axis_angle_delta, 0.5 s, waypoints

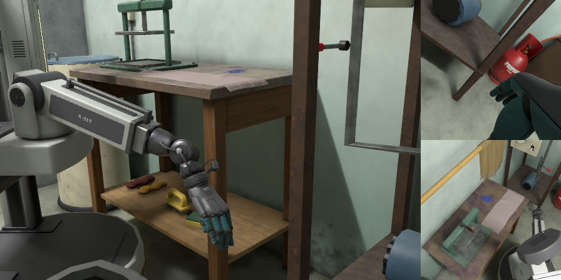R 573 -251 445, 0 0 -100, 63 -78 0, 83, tips 15 -2 122, 21 96 121, 4 96 123, -13 96 119, -28 95 102. Camera 605 -1204 978, -4 96 -28, 100 4 -3

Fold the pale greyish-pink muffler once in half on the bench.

position: 0.0 0.0 12.0; gripper: 8.3; thumb: 0.0 0.0 -0.1; index: 0.0 0.1 0.0; ring: 0.0 0.0 0.0; little: 0.0 0.0 0.1
